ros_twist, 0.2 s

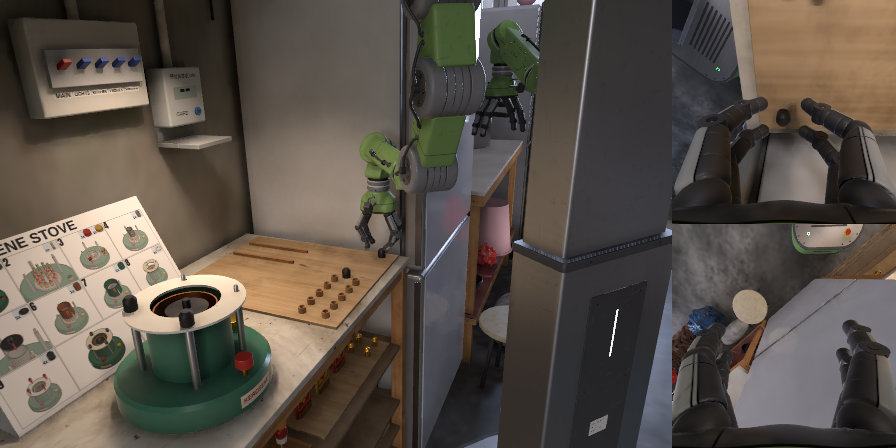R 466 -296 318, 0 0 -100, 0 100 0, 126, tips 18 -74 147, 18 74 147, -18 74 147, -18 -74 147. L 425 133 58, 0 0 -100, 77 64 0, 36, tips 19 26 146, 18 -26 147, -18 -26 147, -18 26 147. Base. Camera -659 726 542, 87 -37 -33, -41 -91 -4

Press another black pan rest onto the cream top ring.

right_twist: {linear: {x: 0.000, y: 0.000, z: 0.000}, angular: {x: 0.00, y: 0.00, z: 0.00}}
right_gripper: {position: 0.126}
right_thumb: {thumb_x: 0.000, thumb_y: 0.000, thumb_z: 0.000}
right_index: {index_x: 0.000, index_y: 0.000, index_z: 0.000}
right_middle: {middle_x: 0.000, middle_y: 0.000, middle_z: 0.000}
right_ring: {ring_x: 0.000, ring_y: 0.000, ring_z: 0.000}
left_twist: {linear: {x: 0.000, y: 0.000, z: 0.000}, angular: {x: 0.00, y: 0.00, z: 0.00}}
left_gripper: {position: 0.036}
left_thumb: {thumb_x: 0.000, thumb_y: 0.000, thumb_z: 0.000}
left_index: {index_x: 0.000, index_y: 0.000, index_z: 0.000}
left_middle: {middle_x: 0.000, middle_y: 0.000, middle_z: 0.000}
left_ring: {ring_x: 0.000, ring_y: 0.000, ring_z: 0.000}
cmd_vel: {linear: {x: 0.000, y: 0.000}, angular: {z: 0.00}}
